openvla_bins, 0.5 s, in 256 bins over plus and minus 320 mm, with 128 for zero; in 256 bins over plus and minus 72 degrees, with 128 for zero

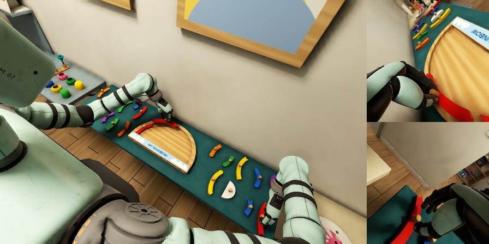R 291 331 621, -8 65 76, -53 62 -58, 26, tips 13 20 104, 20 58 105, 6 59 105. L -88 -16 851, -8 64 76, -93 -32 17, 3, tips 12 -31 104, 20 -49 106, 4 -44 104. Base. Camera 707, 8 -65 -76

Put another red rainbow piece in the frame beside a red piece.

128 128 128 128 128 128 83 128 128 128 128 128 128 128 128 128 128 128 128 128 128 128 0 128 128 128 128 128 128 128 128 128 128 128 128
